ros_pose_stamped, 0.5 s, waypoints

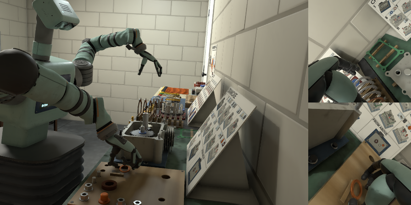R 459 -135 885, 0 0 -100, 99 12 0, 27, tips 13 12 91, 13 67 92, 5 36 62. L 352 423 1132, 0 0 -100, -99 -16 0, 81, tips 13 10 103, 18 -89 104, 3 -90 105. Camera 741 -872 1241, -26 95 -18, 96 28 6
right_pose: {position: {x: 0.4588, y: -0.1355, z: 0.8848}, orientation: {x: -0.663, y: -0.749, z: -0.001, w: 0.003}}
right_gripper: {position: 0.0265}
right_thumb: {thumb_x: 0.0131, thumb_y: 0.0123, thumb_z: 0.0906}
right_index: {index_x: 0.0131, index_y: 0.0665, index_z: 0.0915}
right_middle: {middle_x: 0.0049, middle_y: 0.0364, middle_z: 0.0621}
left_pose: {position: {x: 0.3524, y: 0.4233, z: 1.1320}, orientation: {x: 0.760, y: -0.649, z: 0.001, w: 0.000}}
left_gripper: {position: 0.0806}
left_thumb: {thumb_x: 0.0127, thumb_y: 0.0103, thumb_z: 0.1033}
left_index: {index_x: 0.0178, index_y: -0.0890, index_z: 0.1043}
left_middle: {middle_x: 0.0034, middle_y: -0.0895, middle_z: 0.1052}

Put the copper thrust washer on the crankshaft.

right_pose: {position: {x: 0.4582, y: -0.1357, z: 0.8772}, orientation: {x: -0.663, y: -0.749, z: -0.001, w: 0.003}}
right_gripper: {position: 0.0267}
right_thumb: {thumb_x: 0.0131, thumb_y: 0.0115, thumb_z: 0.0901}
right_index: {index_x: 0.0130, index_y: 0.0664, index_z: 0.0915}
right_middle: {middle_x: 0.0049, middle_y: 0.0364, middle_z: 0.0622}
left_pose: {position: {x: 0.3525, y: 0.4231, z: 1.1321}, orientation: {x: 0.760, y: -0.650, z: 0.001, w: 0.000}}
